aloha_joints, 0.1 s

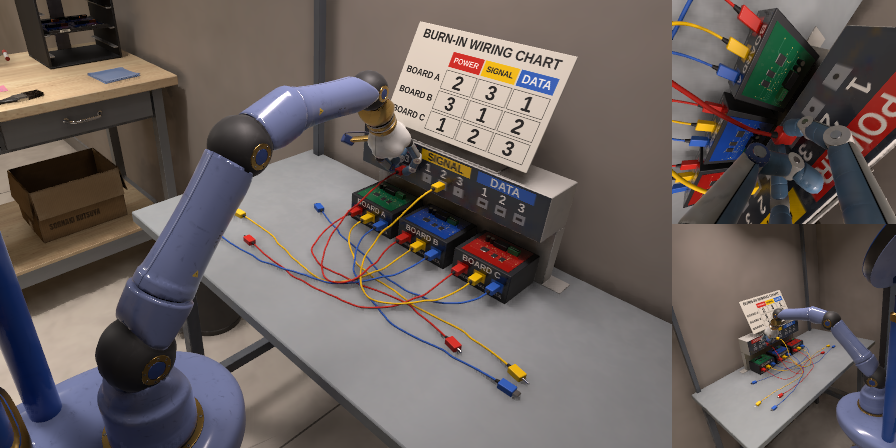R joints -5 34 4 61 -4 52 7, 734 84 1031, 54 6 -84, 84 3 54, 22, tips 0 28 102, 15 -1 143, -13 -1 141. Torso joints 415. Base. Camera -133 -618 1569, 59 61 -53, 73 -68 3
[-0.090, 0.596, 0.070, 1.064, -0.072, 0.912, 0.122, 0.15, 0.000, 0.028, 0.102, 0.015, -0.001, 0.143, -0.013, -0.001, 0.141, 0.415, 0.000, 0.000, 0.000]

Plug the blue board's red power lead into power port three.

[-0.090, 0.624, 0.070, 1.025, -0.073, 0.918, 0.119, 0.05, 0.000, 0.028, 0.102, -0.002, 0.001, 0.137, 0.002, 0.003, 0.136, 0.415, 0.000, 0.000, 0.000]
